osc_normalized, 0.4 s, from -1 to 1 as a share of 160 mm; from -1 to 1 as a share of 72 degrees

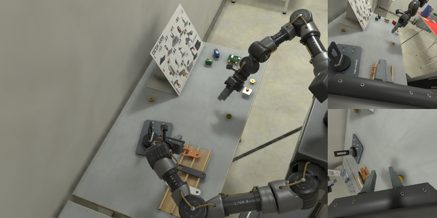R 529 -242 101, 39 56 -73, -23 -71 -67, 36. L 597 123 195, -5 -84 -54, -99 -2 13, 0. Base. Camera 176 1032 1657, 30 -55 -78, -90 -44 -3

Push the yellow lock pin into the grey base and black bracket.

[-0.189, -0.643, 0.016, -0.011, 0.300, -0.148, 0.35, 0.301, 0.001, -0.584, 0.090, -0.047, -0.063, 1.00, 0.000, 0.000, 0.000]
